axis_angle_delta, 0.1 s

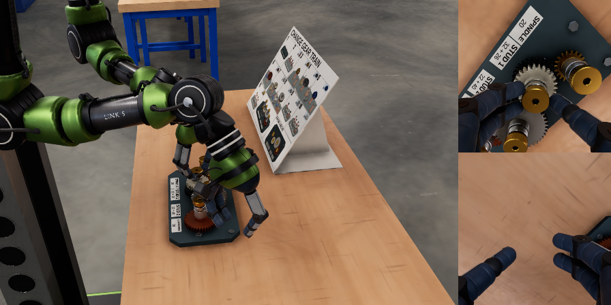R 391 -340 162, 0 0 -100, -72 69 0, 38, tips 0 -28 145, 12 27 146, -12 27 146. L 331 -48 83, 0 0 -100, 80 60 0, 25, tips 0 23 146, 12 -18 147, -12 -19 147. Base. Camera 327 -951 698, 8 84 -53, 99 -10 -2

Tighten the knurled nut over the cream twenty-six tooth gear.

right position: 0.0 0.0 0.0; gripper: 3.8; thumb: 0.0 0.0 0.0; index: 0.0 -0.1 0.0; middle: 0.0 0.0 0.0
left position: 0.0 0.0 0.0; rotation: 0.10 0.11 -0.99 0.3; gripper: 2.0; thumb: 0.0 0.0 0.1; index: 0.0 0.6 0.0; middle: 0.0 0.6 0.0
